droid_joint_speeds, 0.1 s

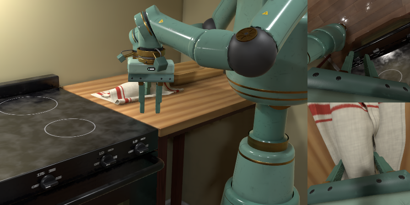R joints 16 35 -21 87 73 -110 10, 406 -352 20, 0 0 -100, 64 -76 0, 73. L joints 44 43 -59 110 98 -120 7, 387 209 136, 0 0 -100, 100 0 0, 28. Torso joints 534. Base. Camera 422 1180 472, -4 -95 -31, -100 4 2

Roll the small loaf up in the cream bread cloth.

[0.02, -0.02, -0.01, -0.04, -0.02, 0.02, -0.02, 0.35, 0.00, 0.00, 0.00, 0.00, 0.00, 0.00, 0.00, 0.75, 0.000, 0.000, 0.000, 0.00]
